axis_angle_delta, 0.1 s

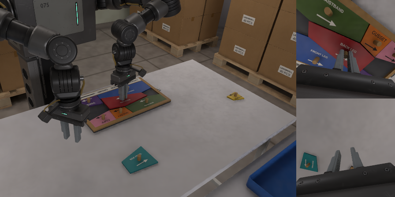R 596 -242 99, 0 0 -100, -88 -47 0, 28. L 448 89 32, 6 -3 -100, 20 -98 4, 11. Base. Camera 1181 -538 691, -56 60 -57, 69 72 8

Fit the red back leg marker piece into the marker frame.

right position: 0.0 0.0 0.0
left position: -0.2 0.1 -0.1; rotation: 0.95 0.32 -0.01 0.1; gripper: 0.0
base: 0.0 0.0 0.0
